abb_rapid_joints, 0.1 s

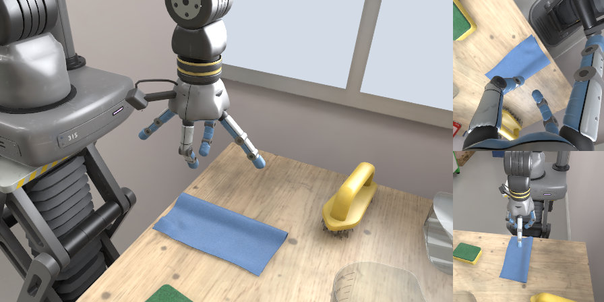R joints -1 25 115 0 41 -95, 366 6 135, -1 -1 -100, -10 99 0, 22, tips 0 -18 123, 96 0 109, 0 18 124, -96 0 108. Torso joints 340. Camera 615 -415 455, -37 76 -54, 89 45 3
MoveAbsJ [-1.0,24.7,114.5,-0.4,41.4,-94.6], vmax, fine, tool0;
g_MoveTo 22.3;
Set_thumb [0.0,-17.9,123.1];
Set_index [95.8,0.0,109.0];
Set_middle [0.0,17.7,123.5];
Set_ring [-96.3,0.0,108.4];
Set_torso [340.4];

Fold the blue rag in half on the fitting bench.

MoveAbsJ [-1.0,24.2,114.2,-0.3,42.3,-94.6], vmax, fine, tool0;
Set_thumb [0.0,-18.4,123.1];
Set_index [96.0,0.0,108.8];
Set_middle [0.0,18.0,122.8];
Set_ring [-96.5,0.0,108.2];
